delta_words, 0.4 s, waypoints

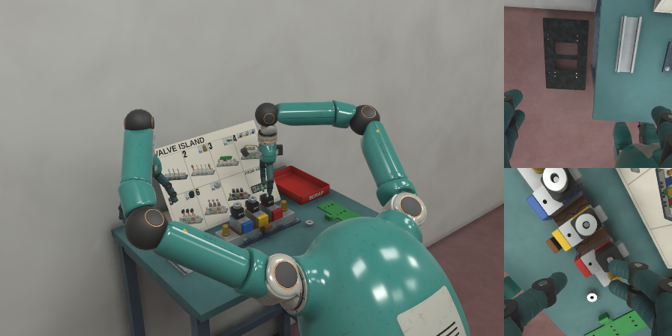R 29 840 1605, 0 100 0, -11 0 99, 42, tips 0 -30 146, 12 29 147, -12 29 147. L -291 746 1317, 0 100 0, 79 0 61, 126, tips 0 75 145, 12 -74 147, -12 -74 147. Base. Camera 1007, -1 44 90, 100 3 0

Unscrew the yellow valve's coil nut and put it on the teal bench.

R left 44 up 8 near 6 cw 45 open 1t500500500i500500500m500501500 L right 0 B500500500
